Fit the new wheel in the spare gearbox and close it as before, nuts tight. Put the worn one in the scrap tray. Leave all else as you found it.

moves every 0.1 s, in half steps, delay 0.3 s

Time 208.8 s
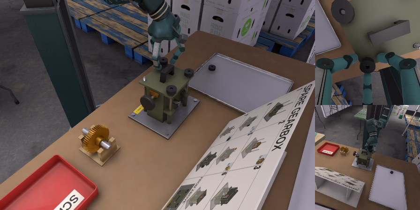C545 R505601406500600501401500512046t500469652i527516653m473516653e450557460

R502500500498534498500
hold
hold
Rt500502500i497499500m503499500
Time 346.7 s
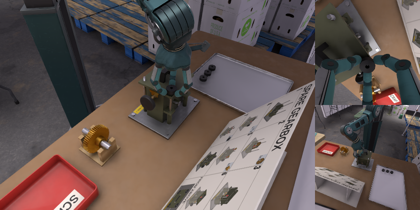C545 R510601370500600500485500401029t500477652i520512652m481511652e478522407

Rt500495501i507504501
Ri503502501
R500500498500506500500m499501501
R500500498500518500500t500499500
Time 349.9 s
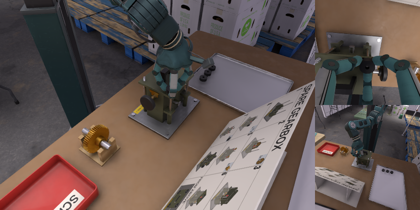C545 R511602370500600500419500441024t500479652i517510651m482510651e468537419

R498500500500450500500t500523488i473485482m529483480
R498500500500452502500t500524486i471484480m530482478
R498498498500454502500i471484480
R498498498502456500500t500524487i471484480
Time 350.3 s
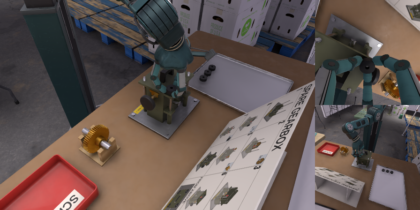C545 R511602370500600500450500413024t500479651i517510651m482510651e473530413

R498498498500460500500i471484480
R498498500500474500500
hold
hold
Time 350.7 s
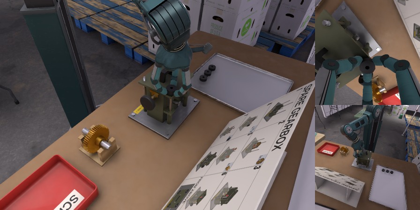C545 R511602370500600500482500402024t500480651i517510651m482510651e478522408

Rt500519490i476487485m525485484
Rt500508497i490495495m510494495
Rt500499500i500500501m500500501
Rt500499500i501500500m499500500
Rt500499500i501501500m499501500
Rt500499499i501501499m498501499
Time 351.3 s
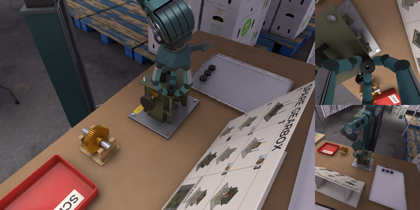C545 R511601370500600500485500401026t500478652i518510651m482511652e478521407

Rt500495500i504502500m495503500
R500500500t500492500i507504500m493504500
Ri507504501
hold
R500500500500502500500
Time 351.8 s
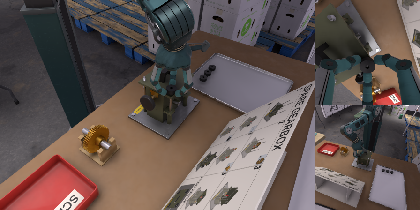C545 R510601370500600500485500401034t500474652i521512652m478513652e478521407

R500500500500512500500
R500500500500526500500
R500500500500536500500t500500501
R500500500500544500500
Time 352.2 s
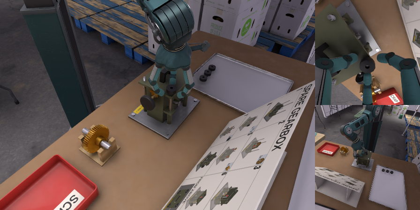C545 R511601370500600500483500401046t500469652i527516652m473515652e478522407

R500500500500548500500
R500500500500550500500m500500501
R500500500500552500500
R500500500498556500500
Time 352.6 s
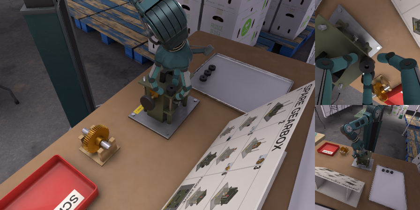C545 R511601370500600500455500411046t500468653i527516652m473515652e473529412

R500500500498558500500
R498500500500560500500
R498500500500564498500
R500500502500564498500
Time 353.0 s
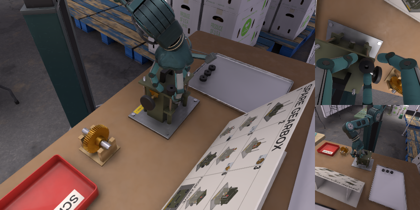C545 R511601369499600500423500436046t500469653i527516652m473516653e469536419

R500500502500542500500
R502500500500516500500
hold
R500500500
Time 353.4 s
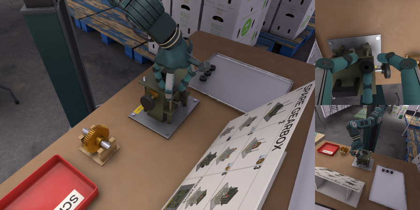C545 R510601370500600501403500477046t500469653i527516652m473515653e465542426

hold
Rt500503500i498499500m503498500
Rt500509500i493496500m508496500
Rt500513500i490494500m510494500
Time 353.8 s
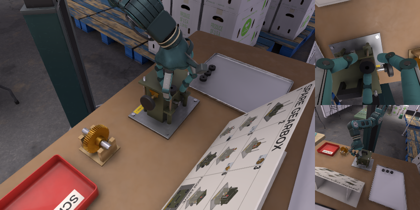C545 R511601370500600501402500480046t500469653i527516652m473515653e465542426

Rt500506500i491495500m505497500
Rt500505500i495497500
Rt500506498i496498498m507496497
Rt500515493i485491491m519489490
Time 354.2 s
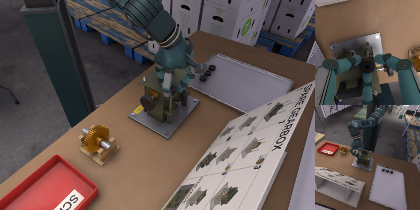C545 R511601370500600501402500480028t500478653i519511653m480512654e465542426

Rt500518490i481489488m524486486
R500500498498496500500t500517492i482490490m521487488
R500500498498474500500t500517492i482489490m522487488
R500498498500450500500t500520490i478488487m525485485
R498500498500438500500t500523488i475486484m529483481
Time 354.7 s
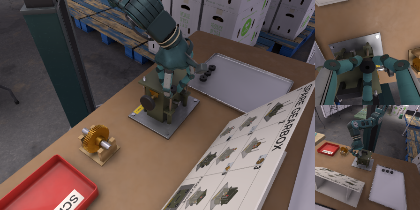C545 R511602370500600500402500479025t500480652i517510652m481511653e465542426

R498500498500438500500t500526486i472484481m531482478
R498498498500442500500t500527485i471483479m532481477
R498498498500444500500m532481477
R498498498500446500500
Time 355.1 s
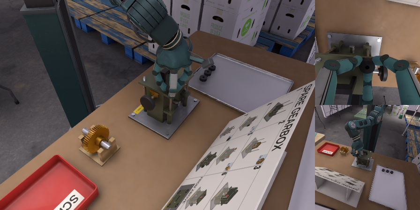C545 R511602370500600500419500441024t500480652i517510651m482511652e468537419

R500498500500450502500
R498498498500452502500
R498498498500452500500t500525486i473484481m530482479
R498498498500454500500t500521490i478487487m524485485
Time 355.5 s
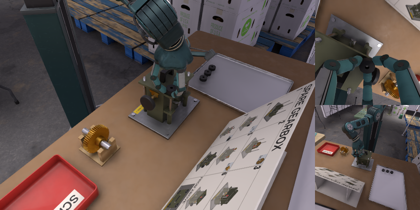C545 R511602370500600500449500414024t500480652i517510651m482510652e473530413

R498498498500460502500t500523488i475486484m527483482
R498498498500474502500t500526486i473484481m530482479
Rt500527484i471483479m531481477
Rm531481478
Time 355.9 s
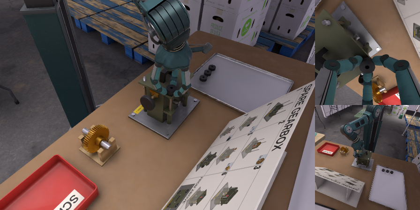C545 R511601370500600500481500402024t500480652i517510652m482510652e478522407

Rm531481478
Rt500522489i476486485m526484484
Rt500509496i490494495m511493495
Rt500499500i500500501m499500500
Rt500499500i501501500
R498500500t500499500i501501500m499501500
Rt500499499i502501499m499501499
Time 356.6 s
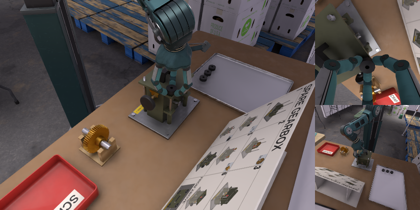C545 R511601370500600500485500401025t500479652i517510652m482511653e478521407

Rt500496499i504502499m496503499
Rt500491500i508505500m493504500
hold
Rt500496501i505503501
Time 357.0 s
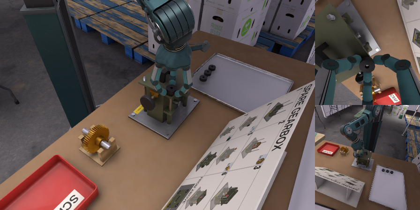C545 R510601370500600500485500401030t500476652i520511652m480512652e478521407

Rt500499500
R500500502500512500500
R500500502500526500500
R500500502500536500500
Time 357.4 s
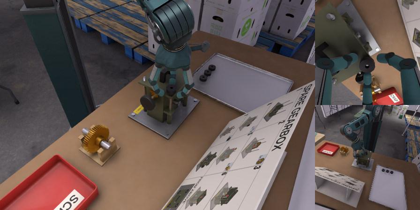C545 R510601370500600500485500401046t500468653i527516652m474515652e478521407

R500500500500544498500
R500500500500550498500
R500500500500552500500
R498500500500552500500
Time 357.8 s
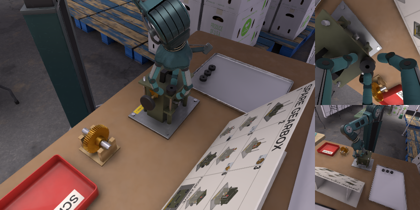C545 R510601370500600500464500407046t500468653i527516652m473515652e474527411

R498500500500554500500
R500500500500558500500
R500500500498560500500
R500502500498564500500
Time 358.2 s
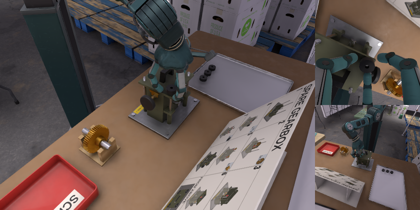C545 R510601370500600500431500428046t500468653i527516652m473515652e469535417

R500502502500564500500
R500500502500542498500
hold
hold
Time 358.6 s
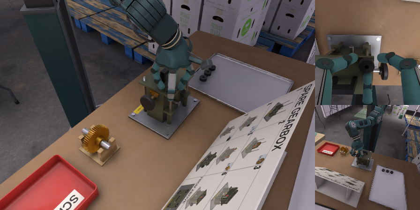C545 R510602370500600500405500468046t500468653i527516652m473515652e466541425

hold
R500500500500500500500t500505500i496497500m504497500
Rt500511500i491495500m509495500
Rt500512500i490494500m510494500
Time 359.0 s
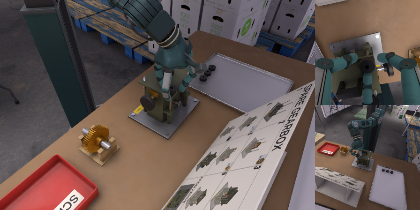C545 R510601370500600500402500480046t500468653i527516652m473515652e465542426

Rt500503499i495497499m505497499
Rt500510495i487492493m513492493
R500500500t500519490i477487485m523487485
Rt500526486i470483479m530483479
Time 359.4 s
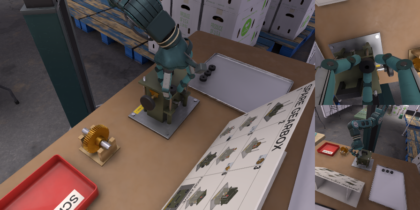C545 R510601370501600500402501480028t500477653i520511653m481511653e465542426

Rt500522488i473485482m527484482
R500498500500488500500t500516492i481489489m520488488
R500496500500460500500
R500496500500442500500
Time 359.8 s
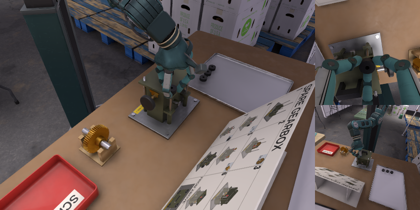C545 R510602370500600500402500480024t500479651i517510651m483510651e465542426

R500498500500438500500
R500496500500440500500
R500496502500444500500
R500498502500446500500
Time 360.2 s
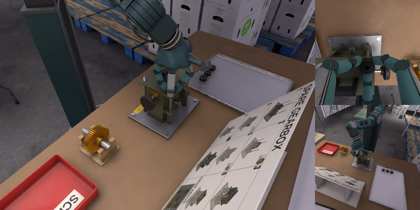C545 R511602370500600500413500451024t500479651i518510651m482510651e468537420

R500498502500448500500
R498498502500452500500
R498498502500454500500
R498498500500454502500
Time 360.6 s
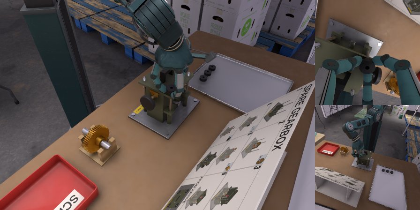C545 R511602370500600500442500419024t500479651i518510651m482510651e472531413

R498496500500456502500
R498496500500466500500
R498496500500484500500
hold
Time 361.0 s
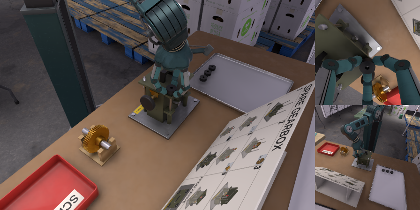C545 R511602370500600500474500403024t500479651i518510651m482510651e477523408

R498496500500500500500
Rt500518491i478487486m523486485
Rt500520489i475485483m526484482
Rt500512495i485491492m515491492
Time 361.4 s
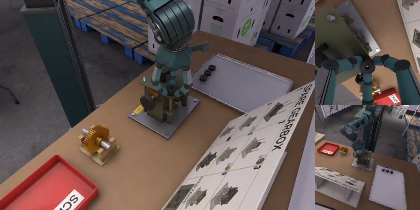C545 R511602370500600500485500401024t500479651i518510651m482510651e478522407

Rt500501500i499499500m502499500
Rt500499500i501500500m499500500
Rt500499500i501501500m499501500
Rt500498499i501501499m498501499
Rt500498499i501501499
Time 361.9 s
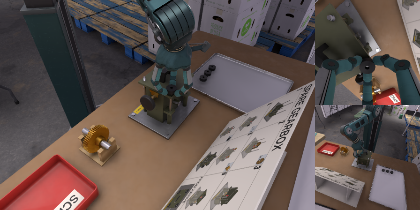C545 R511601370500600500485500401027t500478652i519511652m482511652e478522407

Rt500493500i506503500m494504500
Rt500493501i507504501m494504501
Rt500495501i505503501m494503501
hold
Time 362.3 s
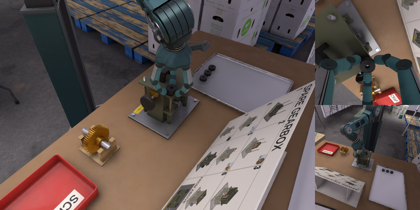C545 R510601370500600500485500401031t500475651i521512651m480512651e478522407

R500500502500506500500
R500500502500518500500
R500500500500532500500t500499500
R500500500500542500500
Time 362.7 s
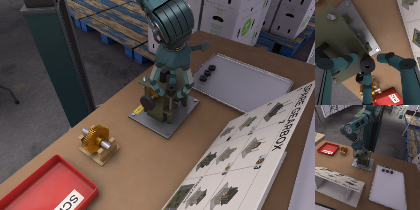C545 R510601370500600500484500401044t500469652i526515652m474515652e478522408

R500500498500546500500
R498500500500550500500
R498500500500552500500
R500500500500554498500
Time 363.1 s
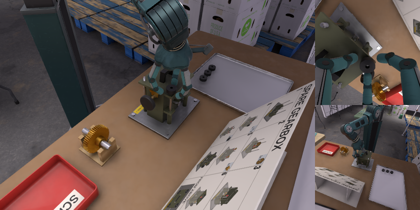C545 R510601370500600500459500409045t500469652i526515652m473515652e474528411

R502500500498556498500
R500500500498558500500
R500500500500562500500
R500502502500566500500
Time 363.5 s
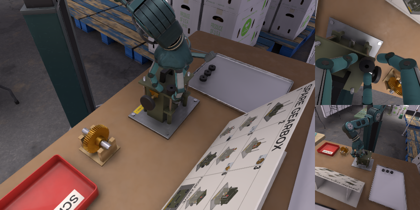C545 R510601370500600500426500432045t500468652i526515652m473515652e469536418

R500502502500554500500
R500500502500528498500
hold
hold
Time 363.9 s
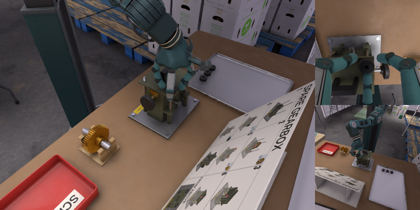C545 R510601370500600500404500474045t500468652i526515652m473515652e465542425

Rt500501500i499499500m501499500
Rt500507500i494496500m506496500
Rt500511500i490494500m510494500
Rt500511500
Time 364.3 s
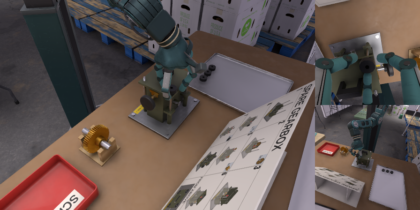C545 R510601370501600500402501481045t500469652i526515652m473515652e465542426

Rt500505498i493496497m507496497
Rt500513494i483490491m518490490
Rt500521488i474485482m527484481
Rt500517492i479488487m522488487
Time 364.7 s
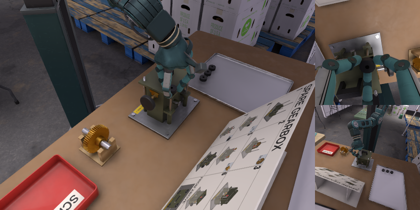C545 R510601370501600500402501480027t500478653i519511653m481511653e465542426

R500498500500496500500i480488488
R500498500500474500500
R500498500500450502500
R500498500500440500500
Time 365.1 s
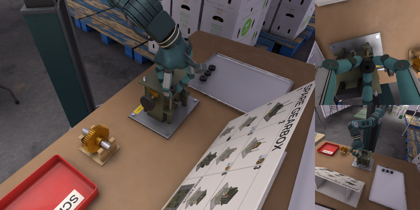C545 R510602370500600500402500479025t500479651i517510651m482510651e465542426

R500498500500440500500
R500498500500442500500
R500498500500444500500
R500498500500448500500
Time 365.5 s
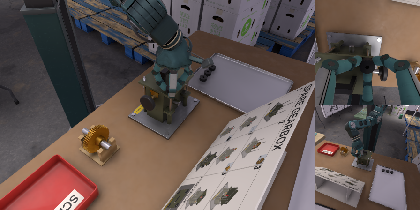C545 R510602370500600500419500441025t500479651i517510651m482510651e468537419

R500498500500450502500
R500498500500452502500
R500498500500454500500
R500498502500454500500
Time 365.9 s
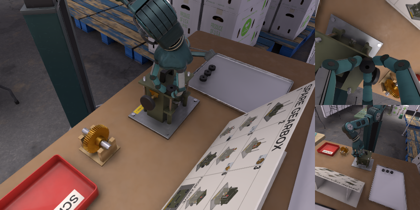C545 R510602370500600500449500414024t500479651i517510651m482510651e473530413

R500498502500458500500
R500498502500474500500
hold
hold
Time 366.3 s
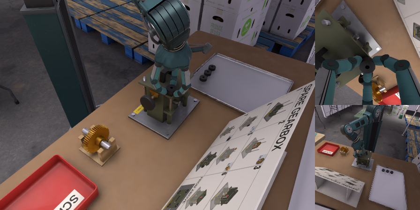C545 R510601370500600500481500402024t500479651i517510651m482510651e477523408

Rt500513494i484490491m517490491
Rt500505498i493496497m507496497
Rt500499500i501500500m499500500
Rt500499500
Rt500498500i501501500m499501500
Rt500498500i501501500m499501500
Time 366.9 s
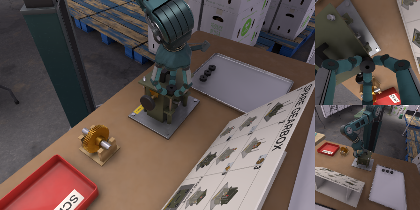C545 R510601370500600500485500401028t500477652i519511652m480511652e478523408

Rt500495500i505503500m496503500
Rt500494501i508504500m494504500
Rt500494500i506504500
Rt500496500
Rt500498500
R500500498500512500500
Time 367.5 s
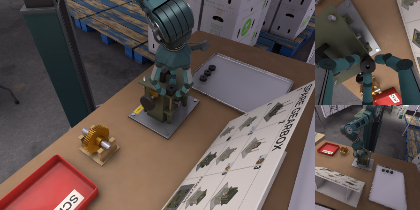C545 R511601370500600500485500401040t500472652i525514652m476514652e478523408

R500500498500526500500
R500500500500538500500
R500500500500544500500
R500500500500548500500
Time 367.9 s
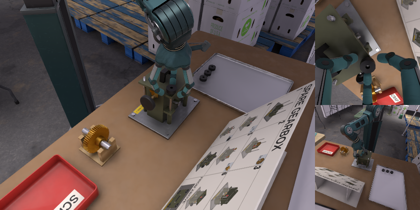C545 R511601370500600500478500402045t500469652i527516652m474515652e477524409

R500500500500550500500
R500502500500554500500
R500502500500556500500
R500500502500558498500
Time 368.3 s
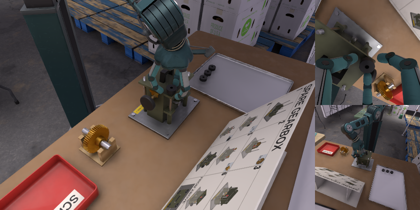C545 R510601370499600500447500415045t500469652i527516652m473515652e472531414

R500498502498560498500
R498500502500562500500
R498500500500564500500
R500500500500542500500
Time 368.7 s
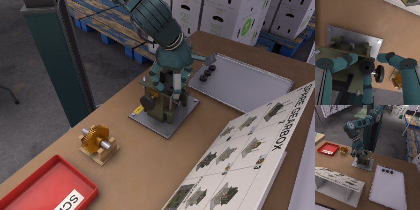C545 R511601370500600500416500446045t500469652i527516652m473515652e467538421

R502500502500514500500
R500500500
hold
Rt500501500i499499500m501499500
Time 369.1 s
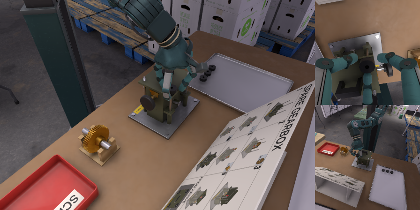C545 R510601370500600501402500480045t500469652i527516652m473515652e465542426

Rt500507500i494497500m506497500
Rt500511500i490494500m509495500
Rt500511500i490494500m509495500
Rt500505498i493496497m507496497
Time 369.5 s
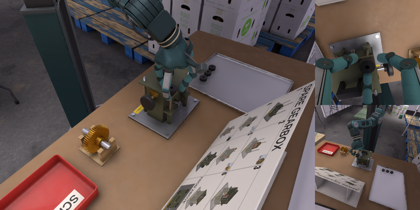C545 R510601370500600501402500480042t500471652i526515652m475515652e465542426

Rt500512494i484491491m516491491
Rt500521488i474485482m525485483
Rt500516492i479488488m519489489
R500498500500498500500
